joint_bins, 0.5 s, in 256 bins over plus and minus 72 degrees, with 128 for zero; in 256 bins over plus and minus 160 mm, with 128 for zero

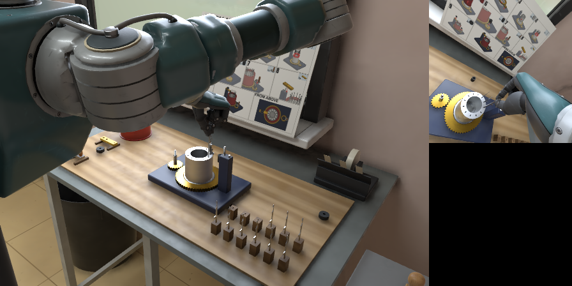R joints 102 28 -123 121 -137 82 -57, 507 -61 195, 12 -5 -99, 94 -32 13, 0, tips 15 41 124, 16 53 126, 6 45 63, -10 42 56, -22 42 51. Torso joints 811. Base. Camera -275 -455 636, 79 38 -48, 45 -89 4

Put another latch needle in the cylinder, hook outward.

125 127 127 127 125 128 130 0 128 128 128 128 128 128 128 128 128 128 128 128 128 128 128 128 128 128 128
